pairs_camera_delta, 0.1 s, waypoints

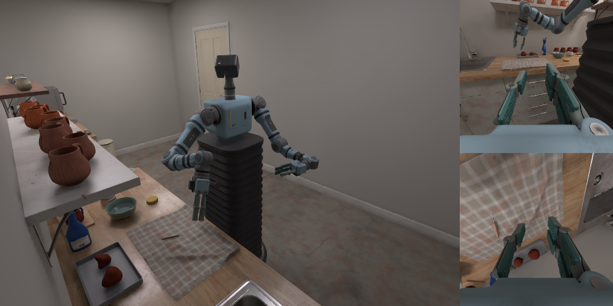R -134 251 993, -12 99 -7, 37 -2 -93, 42. L 274 104 1321, -89 20 -40, -45 -33 83, 36. Camera 1678, -4 -92 -39

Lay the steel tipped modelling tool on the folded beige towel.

done
